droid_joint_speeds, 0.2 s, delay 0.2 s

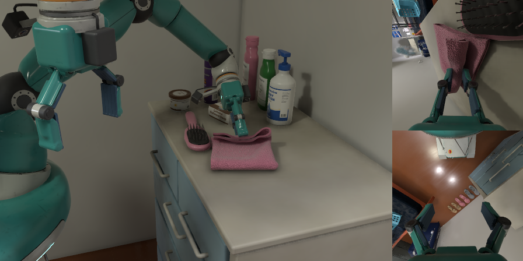R joints -40 27 80 -15 86 43, 418 7 1095, 0 0 -100, 0 100 0, 96. L joints 59 36 78 40 73 -48, 435 525 875, 52 -58 -63, -29 58 -77, 21. Torso joints 491. Camera 739 -321 1304, -41 81 -43, 89 46 1

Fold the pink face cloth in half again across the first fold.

[0.00, 0.00, 0.00, 0.00, 0.00, 0.00, 0.00, 0.04, 0.01, -0.12, -0.03, 0.11, 0.05, 0.63, 0.000]
